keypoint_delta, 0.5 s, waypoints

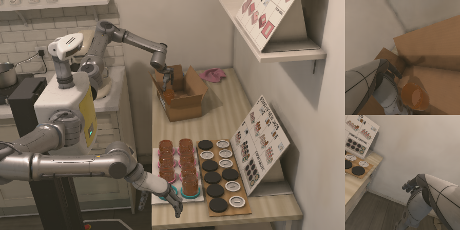R -87 848 876, 0 100 0, 98 0 -18, 104, tips 9 -10 133, 25 112 135, 6 113 135, -11 113 131. L -78 983 2042, -5 100 0, -40 -2 -92, 54, tips 11 -3 134, 17 -99 135, 6 -47 80, -11 -44 71. Base. Camera 1101, -3 50 86, 100 5 0

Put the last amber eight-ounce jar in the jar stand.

R500500500500500500500500500t500500500i500500500m500500500r500500500 L502545497498500496502500504t500501500i500500500m500500500r500500500 B500500500
